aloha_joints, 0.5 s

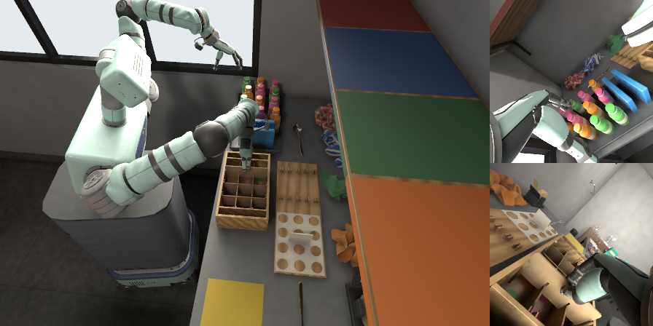R joints 132 17 -111 75 -117 141 -64, 500 -32 876, -2 -18 -98, -16 -97 18, 0, tips 14 34 103, 18 43 105, 6 44 104. L joints 53 134 -17 123 133 -66 52, 446 341 1051, 0 0 -100, -100 0 0, 81, tips 13 10 103, 18 -89 104, 3 -90 105. Torso joints 125. Base. Camera 450 -633 1645, 5 63 -77, 100 -6 1
[0.917, 2.343, -0.291, 2.152, 2.324, -1.148, 0.913, 1.00, 0.013, 0.010, 0.103, 0.018, -0.089, 0.104, 0.003, -0.090, 0.105, 2.296, 0.291, -1.932, 1.303, -2.051, 2.468, -1.120, 0.00, 0.014, 0.034, 0.103, 0.018, 0.043, 0.105, 0.006, 0.044, 0.104, 0.125, 0.000, 0.000, 0.000]

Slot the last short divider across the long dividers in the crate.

[0.918, 2.343, -0.291, 2.152, 2.324, -1.148, 0.913, 1.00, 0.013, 0.010, 0.103, 0.018, -0.089, 0.104, 0.003, -0.090, 0.105, 2.270, 0.282, -1.928, 1.299, -2.055, 2.451, -1.094, 0.00, 0.018, 0.060, 0.089, 0.015, 0.024, 0.094, 0.004, 0.035, 0.099, 0.125, 0.000, 0.000, 0.000]
